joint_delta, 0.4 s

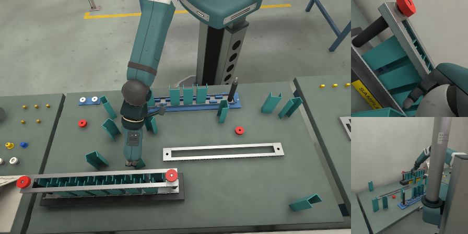R joints -35 67 56 17 -27, 689 438 132, 24 -16 -96, 56 83 0, 7, tips 15 31 124, 16 63 125, 7 43 74. Torso joints 736. Base. Camera 676 716 773, -26 -43 -86, -82 57 -4

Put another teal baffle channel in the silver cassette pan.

R498515501482502493t500507500i500494500m500500500 B500500500
